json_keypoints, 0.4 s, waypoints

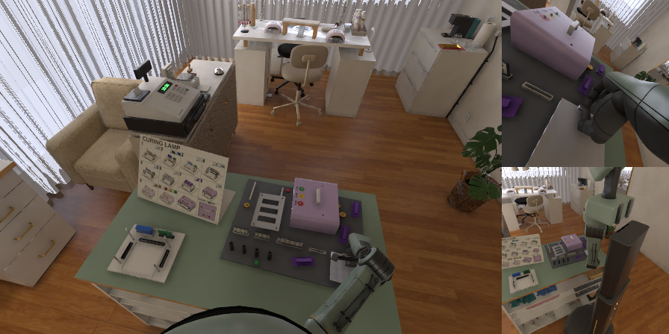R 436 -437 31, 0 1 -100, 86 -50 0, 0, tips 22 45 128, 25 67 131, 8 54 77, -14 52 67. Base. Camera 110 -14 920, 69 -11 -72, -16 -99 0
{"arm": {"points": [435.5, -437.8, 150.7, 427.2, -432.2, 30.7, 444.4, -442.3, 30.7], "thumb": [22.5, 44.9, 127.9], "index": [25.0, 67.1, 130.6], "middle": [8.3, 53.7, 76.6], "ring": [-13.6, 51.7, 67.4]}, "base": [0.0, 0.0, 0.000]}

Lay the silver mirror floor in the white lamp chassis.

{"arm": {"points": [443.1, -370.0, 209.0, 433.7, -364.2, 89.1, 451.3, -374.5, 89.0], "thumb": [24.5, 51.9, 125.9], "index": [26.4, 58.9, 126.1], "middle": [8.3, 53.7, 75.6]}, "base": [0.1, 0.0, 0.000]}
